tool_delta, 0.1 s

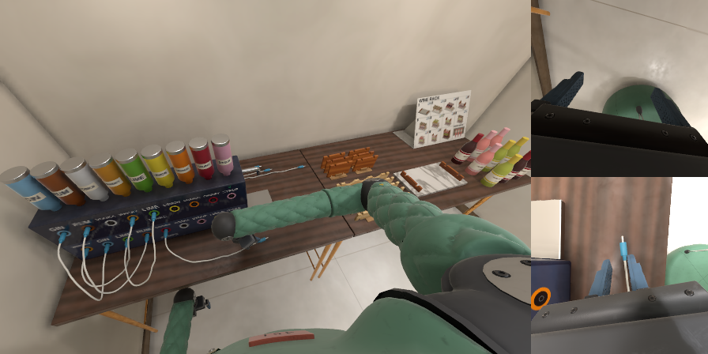R -42 750 389, 40 87 29, 51 5 -86, 26. L -339 1184 217, 0 100 0, 96 0 28, 110. Base. Camera 1612, 0 72 69, 100 0 0

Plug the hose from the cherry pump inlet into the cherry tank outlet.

R507505514491501506500 L500500500 B500500500
